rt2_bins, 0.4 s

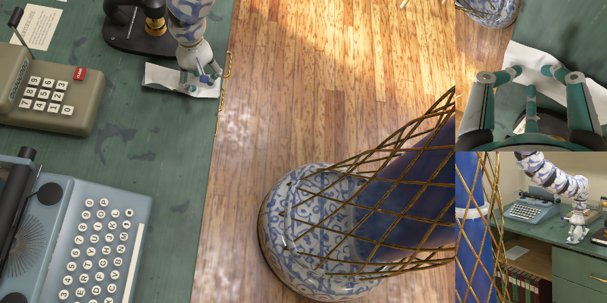R 612 -148 802, -20 1 -98, 98 -9 -20, 38, tips 0 -26 147, 23 14 147, -23 14 148. Camera 575 457 1664, -6 -43 -90, -99 -11 12

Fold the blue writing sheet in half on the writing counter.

0 100 134 127 127 123 140 187 128 128 128 128 128 128 128 128 128
